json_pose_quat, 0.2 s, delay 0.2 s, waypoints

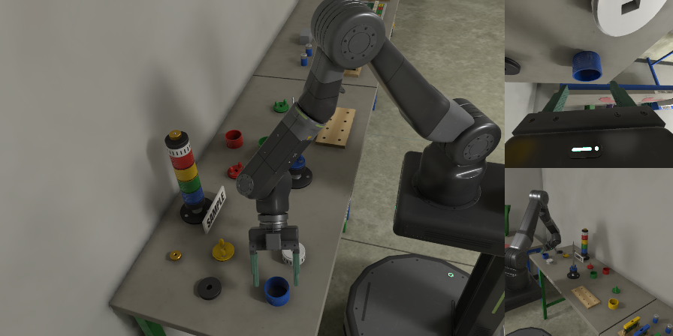R 404 379 65, -21 66 -72, -95 -30 1, 80. Base. Camera 200 856 911, 31 -66 -69, -94 -34 -10
{"arm": {"position": [0.404, 0.379, 0.065], "rotation": [0.218, -0.747, 0.551, 0.301], "gripper": 0.080}, "base": [0.000, 0.000, 0.000]}

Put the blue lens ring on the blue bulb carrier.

{"arm": {"position": [0.405, 0.381, 0.064], "rotation": [0.219, -0.748, 0.550, 0.301]}}
